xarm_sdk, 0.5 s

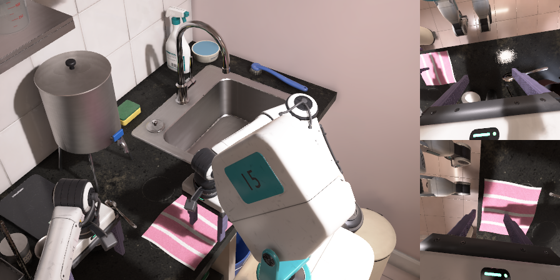R 368 -177 877, 3 0 -100, 100 -5 3, 82. L 440 139 1027, 0 0 -100, 0 100 0, 128. Camera -92 471 1971, 41 -60 -69, -83 -55 -1
right.set_servo_cartesian([367.7, -177.5, 876.8, 178.4, 0.2, 87.3])
right.set_gripper_position(545)
left.set_servo_cartesian([440.2, 139.2, 1026.8, 180.0, 0.0, 180.0])
left.set_gripper_position(850)

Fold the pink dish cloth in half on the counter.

right.set_servo_cartesian([347.2, -176.0, 845.2, 178.4, 0.1, 87.3])
right.set_gripper_position(142)
left.set_servo_cartesian([440.3, 139.1, 1026.7, 180.0, 0.0, 180.0])
